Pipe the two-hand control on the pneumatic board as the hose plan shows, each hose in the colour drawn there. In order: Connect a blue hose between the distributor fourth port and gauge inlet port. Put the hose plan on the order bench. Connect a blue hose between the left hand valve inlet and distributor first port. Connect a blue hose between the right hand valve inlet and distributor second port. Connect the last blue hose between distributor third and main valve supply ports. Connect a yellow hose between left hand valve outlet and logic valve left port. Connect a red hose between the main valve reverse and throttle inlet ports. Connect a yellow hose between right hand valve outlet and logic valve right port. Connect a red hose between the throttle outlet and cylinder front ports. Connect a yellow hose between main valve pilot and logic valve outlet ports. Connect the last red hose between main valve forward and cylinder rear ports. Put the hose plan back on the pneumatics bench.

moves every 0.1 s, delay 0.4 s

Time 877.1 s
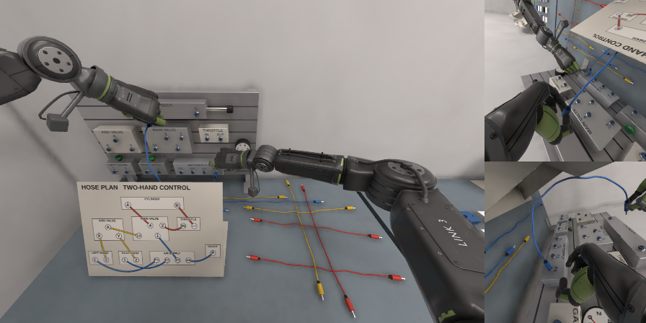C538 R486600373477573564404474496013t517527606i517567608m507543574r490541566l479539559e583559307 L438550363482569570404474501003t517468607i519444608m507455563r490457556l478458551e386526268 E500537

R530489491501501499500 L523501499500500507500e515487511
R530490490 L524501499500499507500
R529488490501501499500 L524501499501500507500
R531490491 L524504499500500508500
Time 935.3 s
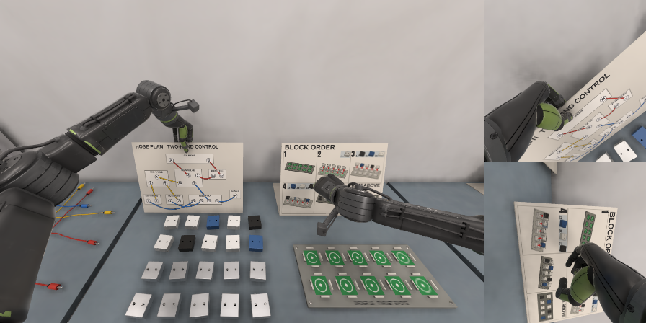C538 R583612346561571535450500587013t517527606i517567608m507543574r490541566l479539559e629561268 L451583380500598481485482403000t516462624i523449626m504451624r487452622l473452609e411550300 E500537

L500505508
L500504508
L500503506501500500500
L500502503
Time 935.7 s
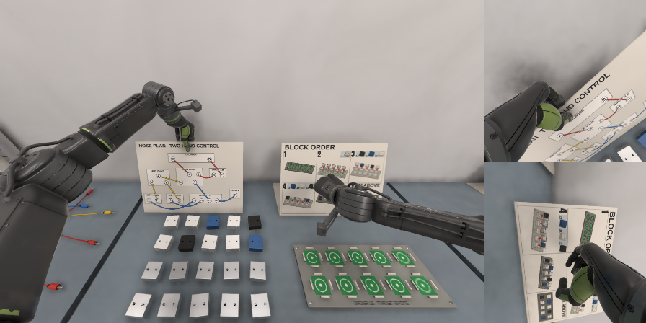C538 R583612346561571535450500587013t517527606i517567608m507543574r490541566l479539559e629561268 L451585384500598479485480403000t516462624i523449626m504451624r487452622l473451609e416550303 E500537

L500501501l500502499
hold
hold
L499500500504500500500t500475490i497515494m501505498r501503499
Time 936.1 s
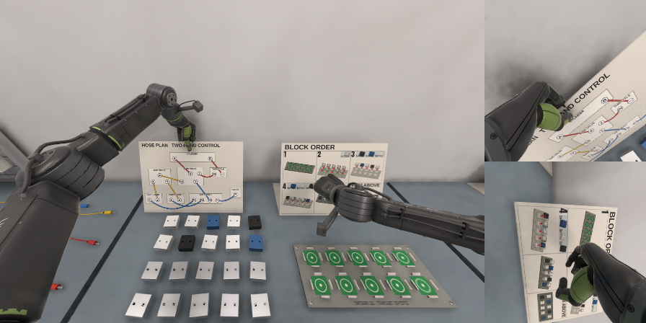C538 R583612346561571535450500587013t517527606i517567608m507543574r490541566l479539559e629561268 L451587388500598478485478403000t516462624i523449626m504451624r487452622l473451609e420550305 E500537

L499499499507500500500t500491497i499505498m500502499r500501500l500501500
L499497497509500500500t500501500i500499500m500499500r500499500l500499500
L499495496509500500500
L499493497508500500500t500502500i500498501m500497500r500497499l500498500
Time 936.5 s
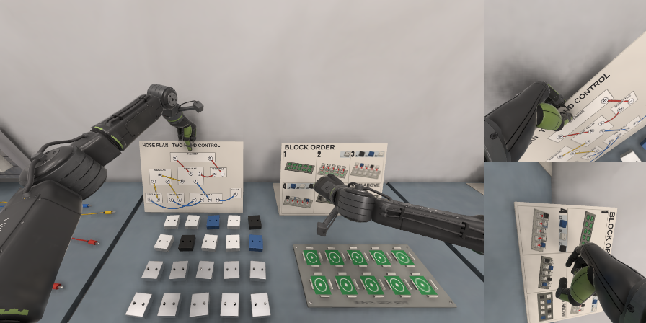C538 R583612347561571535450500587013t517527606i517567608m507543574r490541566l479539559e629561268 L451587389500598479485479403000t516463624i523449626m504451624r487452622l472451609e421551306 E500537

L500490498506500500500t500503499i500496500m500495499l500496500
L500487500t499513499i500479500m500486500r499482500l501478500
L500485501t499515499i499482498r500484500l500481500
L500483500t499508500i498484499m500490501r501484500l501488499
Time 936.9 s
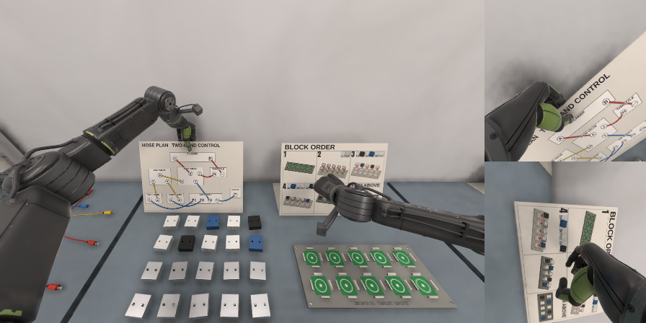C538 R583612346561571535450500587013t517527606i517567608m507543574r490541566l479539559e629561268 L451587388500599487485487402001t516465625i523448626m504450625r487451622l472449610e414552302 E500537

L499481499t500501500i498498499m500490501l500495499
L499479495t500497500i499502500m500490501r501494500l500498500
L499480489m500490501l500498500e494489495
L499484477i500502500m500493501
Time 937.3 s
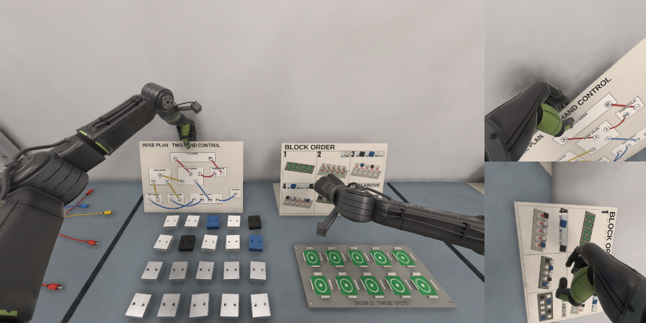C538 R583612346561571535450500587013t517527606i517567608m507543574r490541566l479539559e629561268 L451582389500600493486493401025t515476624i523432626m504439624r486438622l472432610e413551302 E500537

L498487466t500499500m499500500r500501500
L498492460m500503500r500501500
L497497459
L498500465
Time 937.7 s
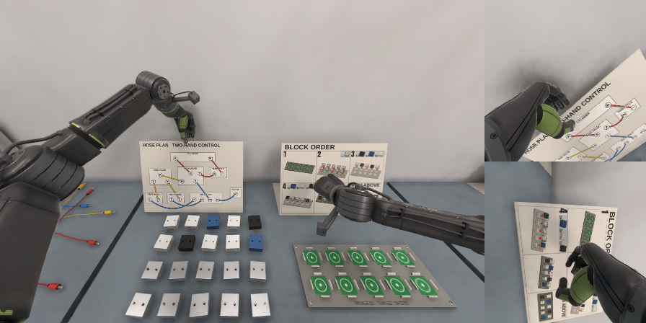C538 R583612346561571535450500587013t517527606i517567608m507543574r490541566l479539559e629561268 L451574387500600494486494401032t515477624i521430625m504429625r488429622l472428609e413547301 E500537

L499500474m500501500
L499501485
L499500494
hold
